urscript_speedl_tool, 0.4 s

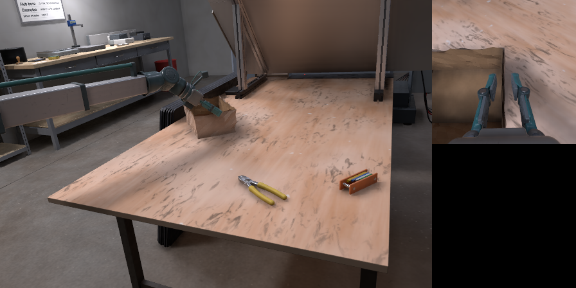R -34 361 1306, 73 66 20, 27 0 -96, 28. Camera 464, -3 36 93, 100 10 0

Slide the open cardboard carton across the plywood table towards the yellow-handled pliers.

speedl(in_tool([0.000, 0.000, 0.000, 0.00, 0.00, 0.00]), a=5)
rq_move(254)
